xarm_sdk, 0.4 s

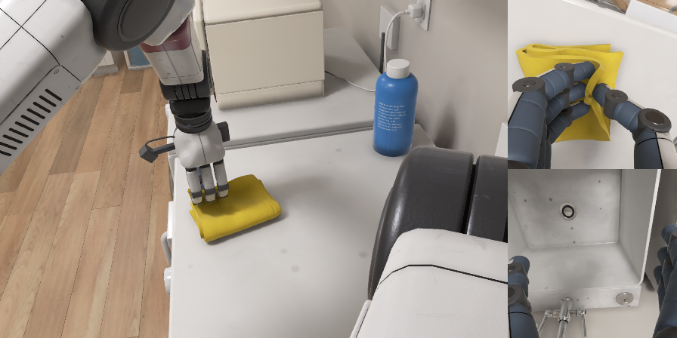R 507 22 547, 0 0 -100, 0 100 0, 126, tips 0 -75 145, 23 74 147, 0 74 147, -23 74 147. L 372 636 358, -1 6 -100, -21 98 7, 3, tips 0 9 143, 23 -7 145, 0 -12 146, -23 -9 145. Camera 430 -74 901, 3 81 -58, 99 -11 -9
right.set_servo_cartesian([507.3, 22.2, 547.0, 179.9, 0.1, -179.9])
right.set_gripper_position(850)
right.move_thumb(0.0, -75.3, 145.1)
right.move_index(23.0, 73.6, 146.7)
right.move_middle(0.0, 73.6, 146.7)
right.move_ring(-23.0, 73.6, 146.7)
left.set_servo_cartesian([371.5, 635.7, 357.6, 176.3, 0.0, -167.9])
left.set_gripper_position(21)
left.move_thumb(0.0, 8.9, 143.2)
left.move_index(23.0, -7.0, 144.7)
left.move_middle(0.0, -11.9, 145.9)
left.move_ring(-23.0, -8.8, 145.0)

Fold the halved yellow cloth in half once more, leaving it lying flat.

right.set_servo_cartesian([507.2, 22.4, 546.9, 179.9, 0.1, -179.9])
left.set_servo_cartesian([375.7, 639.9, 344.2, 176.3, 0.0, -169.9])
left.set_gripper_position(0)
left.move_thumb(0.0, 2.4, 140.1)
left.move_index(23.0, -6.3, 144.6)
left.move_middle(0.0, -6.6, 144.5)
left.move_ring(-23.0, -7.2, 144.4)
